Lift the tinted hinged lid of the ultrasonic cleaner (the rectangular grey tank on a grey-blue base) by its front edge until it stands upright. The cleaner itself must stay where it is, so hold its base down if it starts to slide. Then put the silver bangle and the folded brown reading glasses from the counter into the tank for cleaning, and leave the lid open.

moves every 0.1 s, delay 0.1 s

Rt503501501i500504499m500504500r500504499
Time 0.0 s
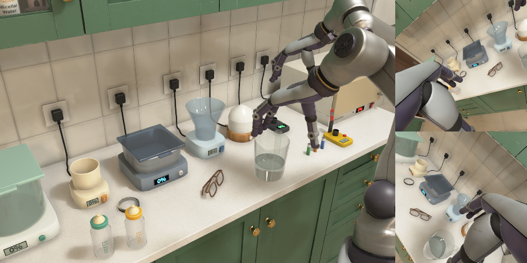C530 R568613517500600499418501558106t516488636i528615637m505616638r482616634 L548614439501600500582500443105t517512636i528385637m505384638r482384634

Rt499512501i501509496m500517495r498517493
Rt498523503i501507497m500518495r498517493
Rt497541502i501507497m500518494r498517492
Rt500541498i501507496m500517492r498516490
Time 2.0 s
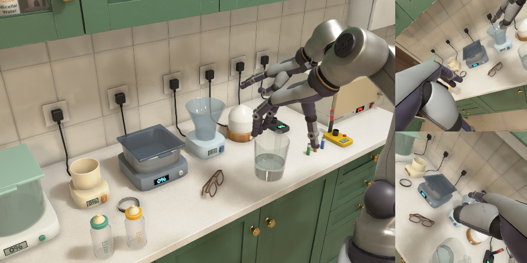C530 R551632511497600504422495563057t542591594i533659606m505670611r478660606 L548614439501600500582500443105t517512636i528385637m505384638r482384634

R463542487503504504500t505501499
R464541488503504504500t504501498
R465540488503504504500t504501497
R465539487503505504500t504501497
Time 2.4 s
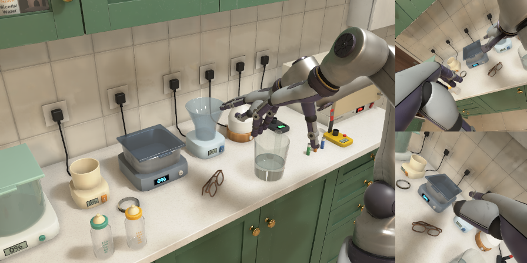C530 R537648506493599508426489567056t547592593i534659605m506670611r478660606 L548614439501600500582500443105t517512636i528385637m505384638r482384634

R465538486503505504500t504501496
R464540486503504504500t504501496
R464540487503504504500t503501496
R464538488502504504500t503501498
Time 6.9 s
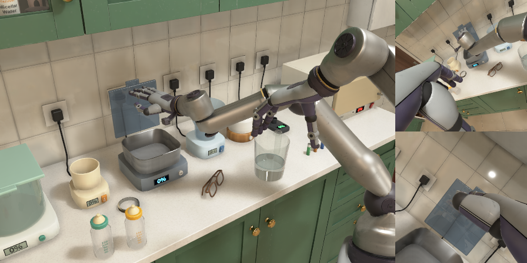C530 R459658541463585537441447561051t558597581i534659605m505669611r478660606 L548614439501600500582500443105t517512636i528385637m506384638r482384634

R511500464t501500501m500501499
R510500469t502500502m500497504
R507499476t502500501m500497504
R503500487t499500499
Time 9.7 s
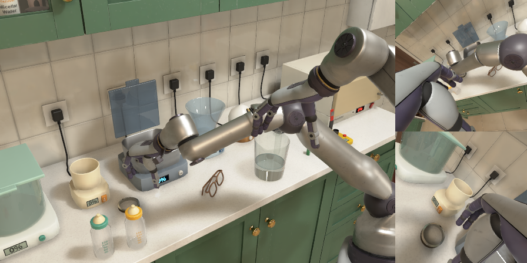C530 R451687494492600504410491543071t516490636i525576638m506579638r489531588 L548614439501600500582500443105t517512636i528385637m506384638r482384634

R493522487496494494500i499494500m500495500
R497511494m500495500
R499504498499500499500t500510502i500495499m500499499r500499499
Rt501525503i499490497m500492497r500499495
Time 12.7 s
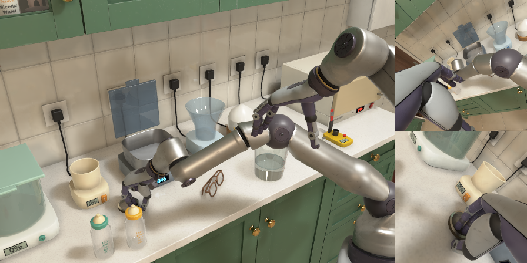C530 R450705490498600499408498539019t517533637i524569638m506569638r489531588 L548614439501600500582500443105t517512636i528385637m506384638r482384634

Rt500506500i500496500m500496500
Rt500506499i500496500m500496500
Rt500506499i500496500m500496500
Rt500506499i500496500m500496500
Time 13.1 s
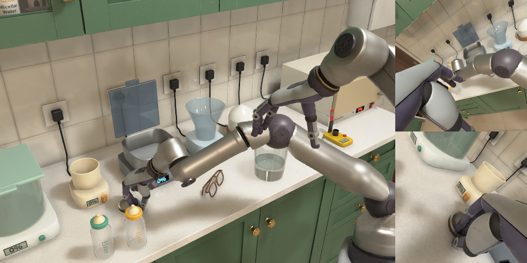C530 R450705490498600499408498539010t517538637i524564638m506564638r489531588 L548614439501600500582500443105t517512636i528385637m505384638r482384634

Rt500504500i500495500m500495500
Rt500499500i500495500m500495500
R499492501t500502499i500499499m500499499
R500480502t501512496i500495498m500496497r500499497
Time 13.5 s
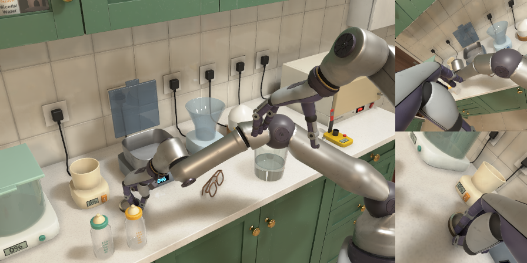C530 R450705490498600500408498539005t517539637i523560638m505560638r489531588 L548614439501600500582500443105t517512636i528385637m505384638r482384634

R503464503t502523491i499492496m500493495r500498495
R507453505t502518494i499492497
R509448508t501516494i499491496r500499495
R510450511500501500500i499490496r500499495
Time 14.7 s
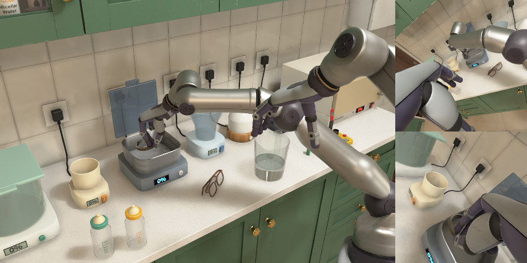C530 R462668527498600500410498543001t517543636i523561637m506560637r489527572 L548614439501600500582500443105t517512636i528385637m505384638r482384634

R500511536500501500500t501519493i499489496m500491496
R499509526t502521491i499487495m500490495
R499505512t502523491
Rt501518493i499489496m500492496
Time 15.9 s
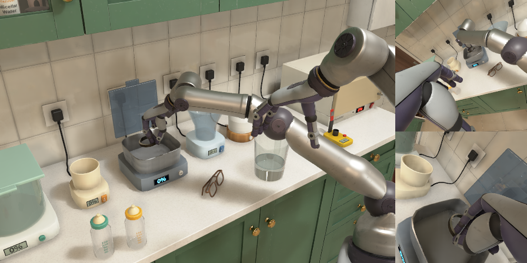C530 R461677539498600500410498543001t517542636i523561637m505560637r489528570 L548614439501600500582500443105t517512636i528385637m505384638r482384634

R491526504
R494522502
R497518501
R499514501
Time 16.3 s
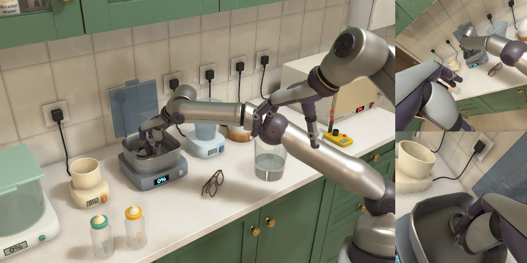C530 R458689541498600500410498544001t517542636i523561637m506560637r489528570 L548614439501600500582500443105t517512636i528385637m505384638r482384634

R499508501
hold
R500500500t501517493i499492497m500494496
hold
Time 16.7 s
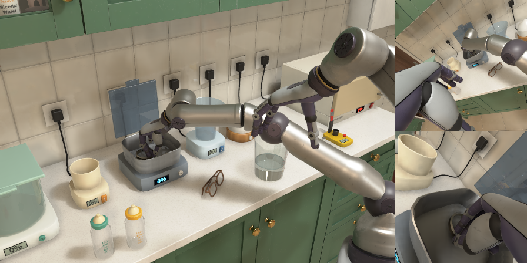C530 R457691541498600500410498544001t517542636i523560637m505559637r489528570 L548614439501600500582500443105t517512636i528385637m506384638r482384634

Rt500515495i499493498m500495497
Rt500506498i500497499m500498499
Rt500499501i500500499m500500501
Rt500499500i500501499m500501500
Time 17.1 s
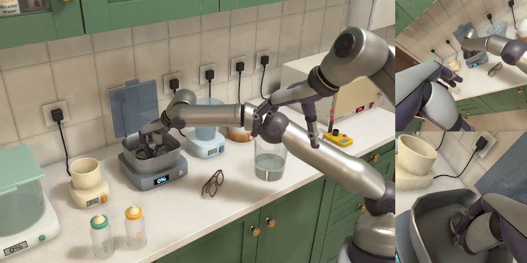C530 R457691541498600500410498544003t517541637i523561638m506560637r489528570 L548614439501600500582500443105t517512636i528385637m505384638r482384634

Rt500498500i500502500m500502500
Rt500498499i500502500m500502499
Rt500496500i500505501m500505500r500500501
Rt500491500i501510500m500511500r500501509
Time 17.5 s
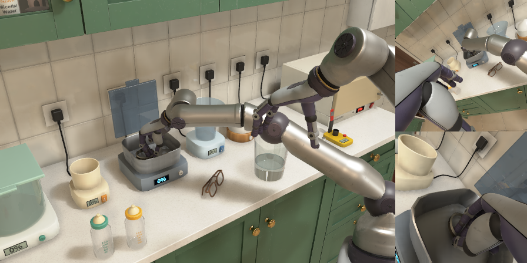C530 R457691541498600500410498544008t517538636i524564637m506563637r489528570 L548614439501600500582500443105t517512636i528385637m505384638r482384634

Rr500501512
Rr500501512
Ri500502500r500502509
Rr500502506
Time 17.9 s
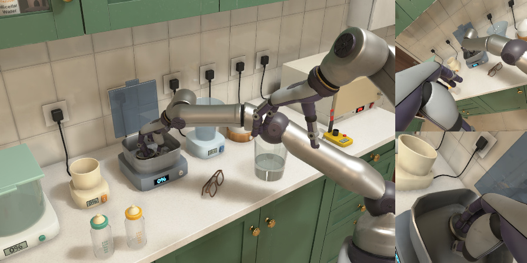C530 R457691541498600500410498544025t516531637i524572637m506573637r489529582 L548614439501600500582500443105t517512636i528385637m505384638r482384634

Rr500502504
hold
Rr500500502
Rr500500501
R500498500
R501491499
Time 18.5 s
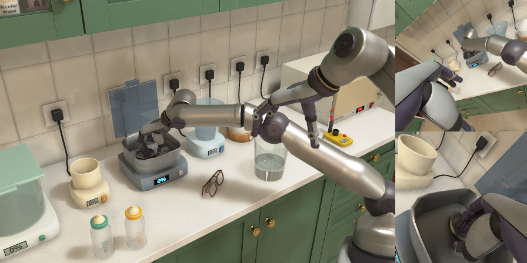C530 R457691541498600500410498544026t517530637i524573637m505573637r489531588 L548614439501600500582500443105t517512636i528385637m506384638r482384634

R502481499
R508470497
R515465495
R523464491
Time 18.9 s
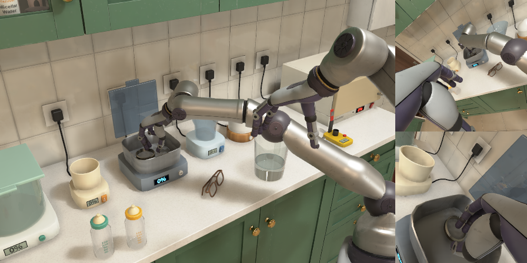C530 R461679540497600500410498544026t517530637i524573637m506573637r489531588 L548614439501600500582500443105t517512636i528385637m506384638r482384634

R527469488500500499500
R534480484499500498500
R540493479498499496500
R544502478498499496500
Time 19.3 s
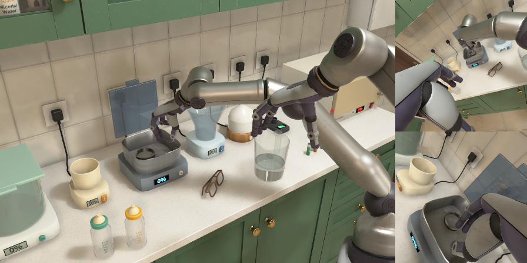C530 R475670532500600499410501543026t517530637i524573637m505573637r489531588 L548614439501600500582500442105t517512636i528385637m506384638r482384634

R544507478498499496500
R543509478498499496500
R541511479498498495500
R541515480498498495500
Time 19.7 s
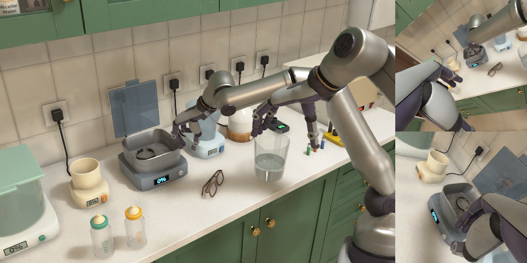C530 R494673523506600497409506542026t517530637i524573637m506573637r489531588 L548614439501600500582500443105t517512636i528385637m506384638r482384634

R538520482498499495500
R530522485498499496500
R520521490498499497500
R511514495
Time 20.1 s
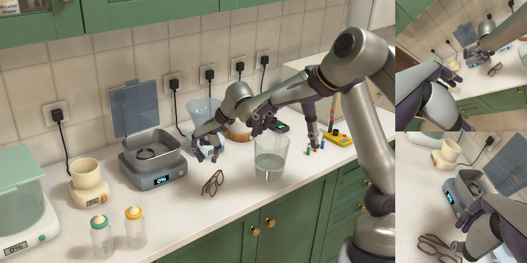C530 R508682516511599495409512540026t517530637i524573637m506573637r489531588 L548614439501600500582500443105t517512636i528385637m506384638r482384634

hold
R500501500
R500501500
R500501500t500497500i500503500m500502500
R500506500t500492500i501508500m500508500
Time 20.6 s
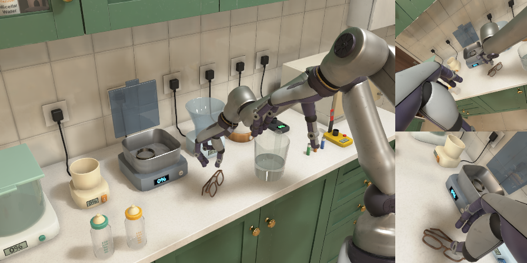C530 R509683516511599494409513540026t517530637i524573637m506573637r489531588 L548614439501600500582500443105t517512636i528385637m505384638r482384634

R501513500t500486500i501513500m500513500
R501516500t500483500i502516500m500517500
R501517500t500485500i501514500m500515500
R501518500
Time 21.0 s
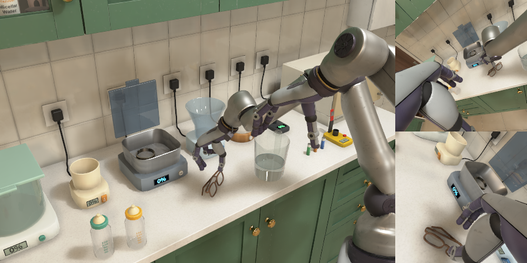C530 R509689516511599494409513540056t516515637i526588638m506588637r489531588 L548614439501600500582500443105t517512636i528385637m506384638r482384634

R501519499
R501519499
R500521500
R500520500
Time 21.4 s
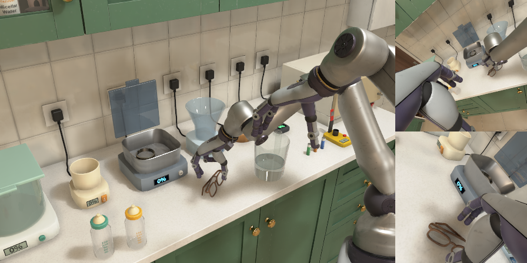C530 R509696515512599494409513540069t516509637i526594638m505595637r489531588 L548614439501600500582500443105t517512636i528385637m506384638r482384634

R500518499
R501511499
hold
R500500500
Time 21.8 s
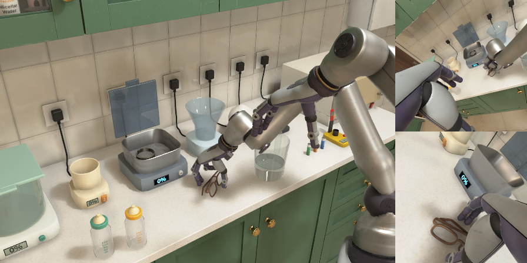C530 R509703515512599494409513540069t516509637i526594638m506595637r489531588 L548614439501600500582500443105t517512636i528385637m506384638r482384634

hold
Rt500503500i500497500m500499500
Rt500506500i499494500m500495500
Rt500506500
Rt500505500i499495500m500495500
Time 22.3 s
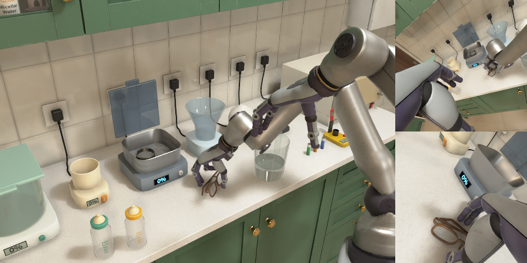C530 R509703515511599494409513540060t516513637i526589638m505591637r489531588 L548614439501600500582500443105t517512636i528385637m506384638r482384634

Rt500504500i500495500m500496500
Rt500504500i500495500m500496500
Rt500504500i500496500m500496500
Rt500504500i500496500m500496500
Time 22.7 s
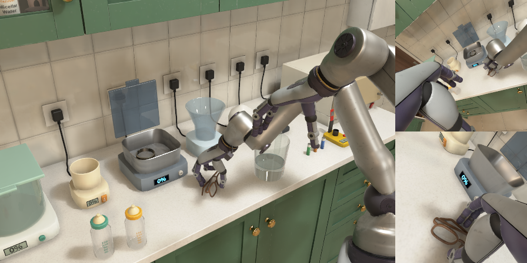C530 R509703515511599494409513540051t517518637i525583638m505586637r489531588 L548614439501600500582500443105t517512636i528385637m505384638r482384634

Rt500504500i500496500m500496500
Rt500504500i500496500m500496500
Rt500504500i500496500m500496500
Rt500504500i500496500m500496500
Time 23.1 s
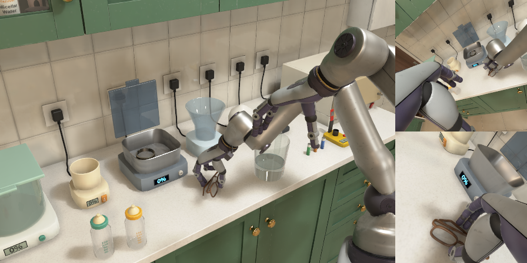C530 R509703515511599494409513540042t517522637i525579638m506581637r489531588 L548614439501600500582500443105t517512636i528385637m505384638r482384634

Rt500504500i500496500m500496500
Rt500499500i500501500m500496500
R500499500m500496500
R499491501t500503500i500499500m500499500
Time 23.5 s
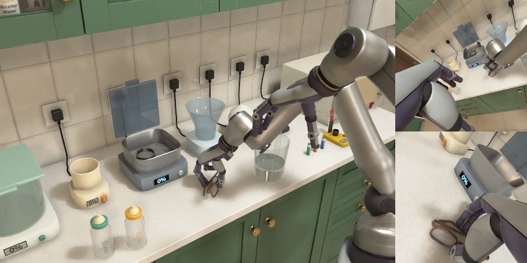C530 R509703515511599494409513540040t517522637i525579638m505578638r489531588 L548614439501600500582500443105t517512636i528385637m506384638r482384634

R498479502t501511498i500495499m500498499r500499497
R496466502500500501500t501516497i499492499m500496498r500498495
R494457503501501502500t501516496i499491498m500493497
R492452503501501502500t501515497i499490498m500492498r500499495
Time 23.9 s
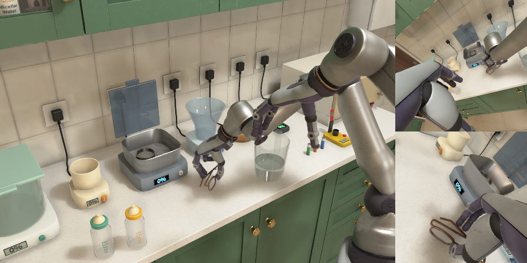C530 R508693516510599494409512540036t517525637i525578638m506577637r489529585 L548614439501600500582500443105t517512636i528385637m506384638r482384634

R491449503501500502500r500499495
R486453505502500503500r500499495
R479456509503500504500r500499495
R468466513503501505500r500499495
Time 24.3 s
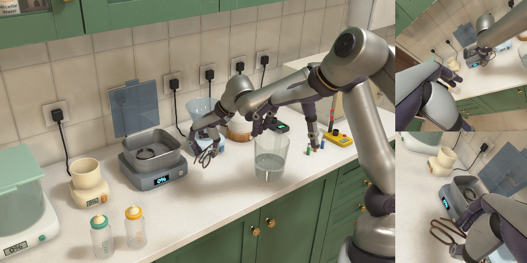C530 R502671518505600497409506541035t517525637i525577638m505576637r489528579 L548614439501600500582500443105t517512636i528385637m505384638r482384634

R460477517503501506500r500499495
R456490518503501506500r500500495
R455497519503501506500
R454502521503501507500r500501497
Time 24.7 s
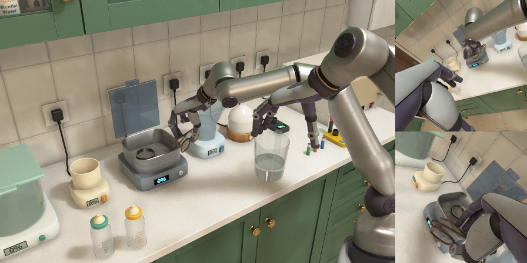C530 R482663527497600501409496542035t517525637i525577638m505576637r489528572 L548614439500600500582500443105t517512636i528385637m505384638r482384634

R456504521503501507500
R457506520503501507500
R460510518503501506500
R470510514503501505500
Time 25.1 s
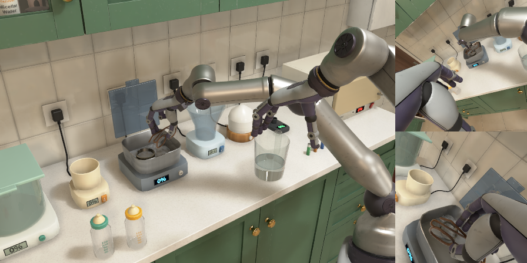C530 R466665535489599504410488543035t517525637i525577638m506576637r489528571 L548614439500600500582500443105t517512636i528385637m505384638r482384634

R479510509
R489506506501500502500
R495503502
hold
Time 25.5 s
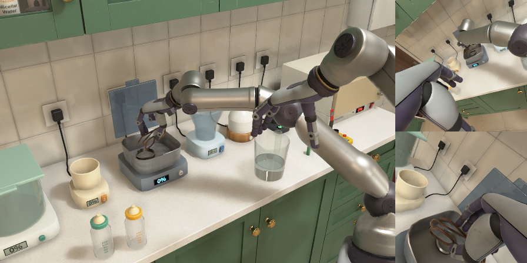C530 R458668538485599506411484543035t517525637i525577638m505576637r489528571 L548614439501600500582500443105t517512636i528385637m506384638r482384634

hold
R501509501499500498500
R501518501498499495500
R502526502497498493500
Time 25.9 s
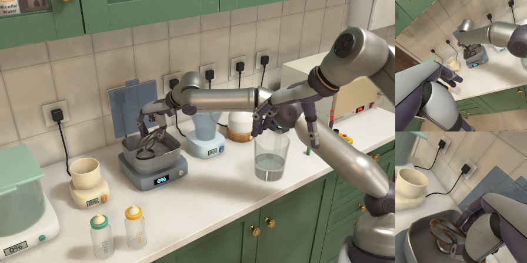C530 R458672538488599505410487542035t517525637i525577638m505576637r489528571 L548614439501600500582500443105t517512636i528385637m506384638r482384634

R503528502496497492500
R502525502497498493500
R501520501498499495500
R501515500499499496500
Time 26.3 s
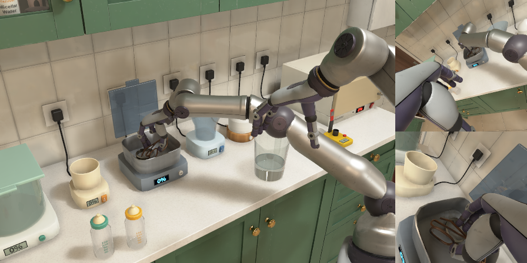C530 R460682539497600500408497540035t517525637i525577638m506576637r489528571 L548614439501600500582500443105t517512636i528385637m505384638r482384634

R500511499
R500506499499500499500
hold
hold
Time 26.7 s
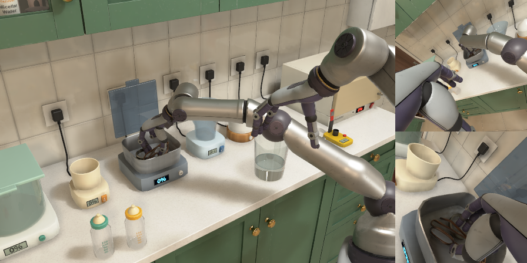C530 R460686539500600499408501540035t517525637i525577638m506576637r489528571 L548614439501600500582500443105t517512636i528385637m506384638r482384634

hold
Rt500511498i500493499m500495498
Rt500504500i500498500m500498500
Rt500499500i500501500m500501500
Rt500499500i500502500m500502500
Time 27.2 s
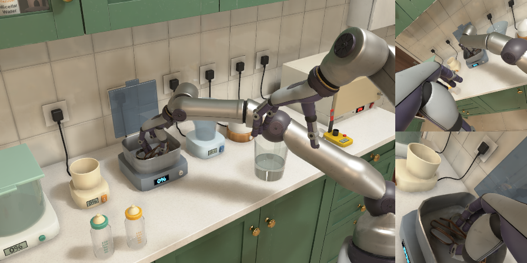C530 R460686539500600499408501540036t516524637i525577638m506576637r489528571 L548614439501600500582500443105t517512636i528385637m505384638r482384634

Rt500499500i500502500m500502500
Rt500498500i500502500m500502500
Rt500495500i500505500m500506500r500500503
Rt500492500i501509500m500510500r500501509
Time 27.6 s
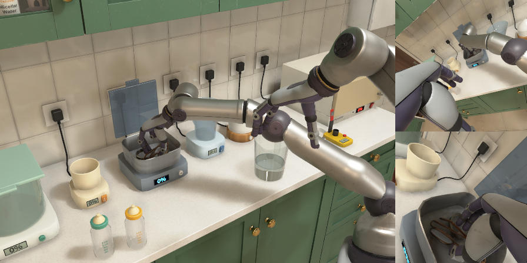C530 R460686539500600499408501540041t516522637i525580638m506579638r489528571 L548614439501600500582500443105t517512636i528385637m505384638r482384634

Rr500501512
Rr500501512
Rr500502508
Rr500501505
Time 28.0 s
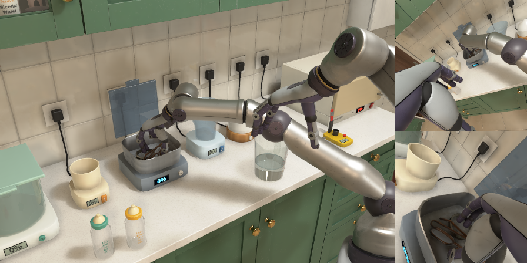C530 R460686539500600499408501540057t516515637i526588638m505588638r489529584 L548614439501600500582500443105t517512636i528385637m506384638r482384634

Rr500501503
hold
hold
R500499500
R500497500
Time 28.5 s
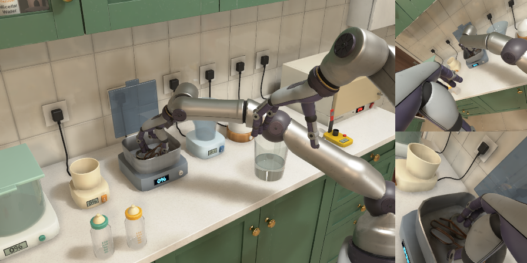C530 R460685539500600499408501540057t516515637i526588638m506589638r489530588 L548614439501600500582500443105t517512636i528385637m506384638r482384634

R500489500502501503500
R501479499503502506500
R504466498504502509500
R508460496504502510500
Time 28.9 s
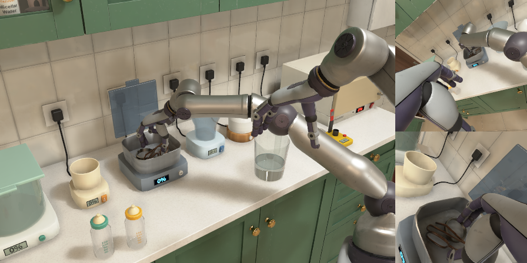C530 R460679539494600502409494541057t516515637i526588638m505589638r489530588 L548614439501600500582500443105t517512636i528385637m506384638r482384634

R519460488503502508500
R528467480502501504500
R535470475
R537475475
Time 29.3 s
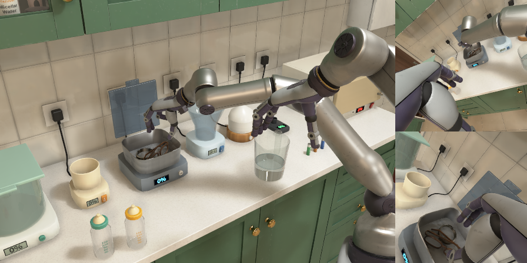C530 R471661531484599507411483543057t516515637i526588638m506589638r489530588 L548614439501600500582500443105t517512636i528385637m505384638r482384634

R537477475499500500500
R534480478
R526485483
R516490489
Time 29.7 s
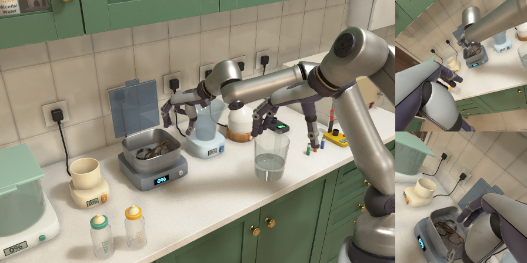C530 R485652521483598507411482543057t516515637i526588638m505589638r489530588 L548614439501600500582500443105t517512636i528385637m505384638r482384634

R508495495
hold
R500501500
hold
